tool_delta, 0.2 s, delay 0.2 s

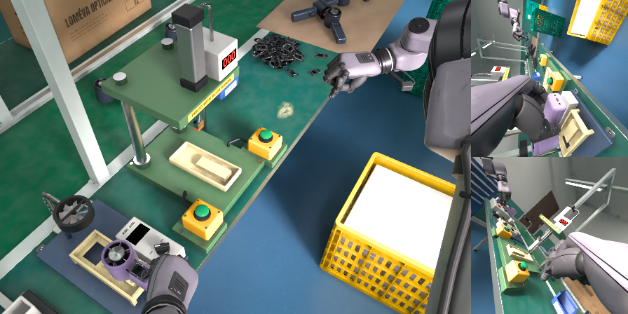R 238 656 793, -62 79 -1, -76 -59 -27, 0, tips 30 74 64, 19 32 118, 5 44 74, -11 40 66, -27 38 60. L -135 686 295, -56 74 37, -54 1 -84, 31, tips 15 -23 124, 22 -68 125, 5 -69 125, -12 -43 56, -28 -40 50. Base. Camera 838, 0 75 66, 100 0 0

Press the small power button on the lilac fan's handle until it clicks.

R500500500t493471516i501511506m500500500r500500500l500500500 L497499505500499500485t504468489i499516495m500515494r500500500l500501501 B500500500
